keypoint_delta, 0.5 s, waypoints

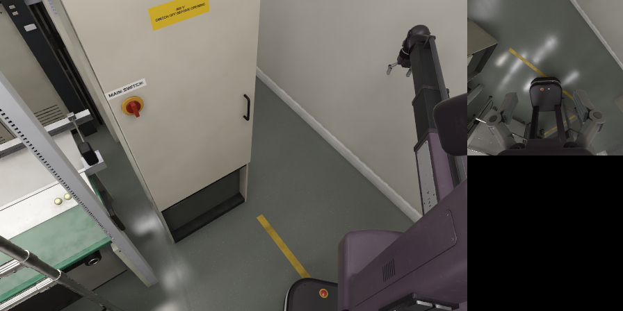R 712 898 1085, 0 100 0, 98 0 -20, 70. Camera 2124, -1 81 59, 100 1 0

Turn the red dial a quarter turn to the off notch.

R500576500
